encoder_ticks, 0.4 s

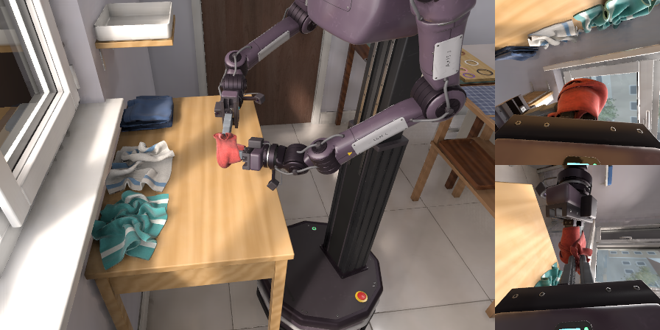R joints -21 25 -9 95 -49 15 -92, 369 -69 981, 44 87 -24, 11 21 97, 8. L joints -26 0 -15 85 -25 21 146, 395 -26 958, 79 -60 -8, 60 75 27, 8. Torso joints 943. Base. Camera 633 753 1577, -29 -72 -64, -93 37 0
1806,2334,1947,3132,1496,2215,1001,8,1749,2049,1879,3018,1767,2284,3706,8,943,0,0,2048

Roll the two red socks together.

1786,2334,1935,3135,1497,2233,981,8,1747,2049,1879,3020,1767,2283,3706,5,943,0,0,2048
